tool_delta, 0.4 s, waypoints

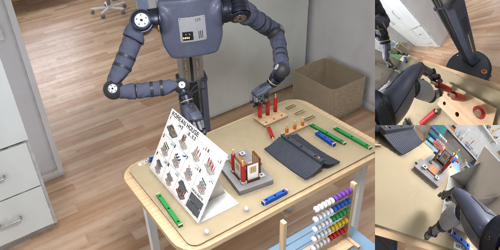R -56 1161 1726, 0 100 0, 44 0 -90, 96, tips 15 -12 123, 21 106 124, 4 106 125, -13 107 122, -28 104 102. L 257 1162 1914, 0 100 0, 100 0 -8, 12, tips 14 -33 124, 24 -61 126, 6 -60 125, -10 -41 60, -21 -40 55. Base. Camera 1263, -5 55 84, 100 9 0

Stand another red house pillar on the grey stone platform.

R500500500t500500500m500500500r500500500 L501500481500500500488t501495499i499503498m500501500r500500500l500500500 B500500500
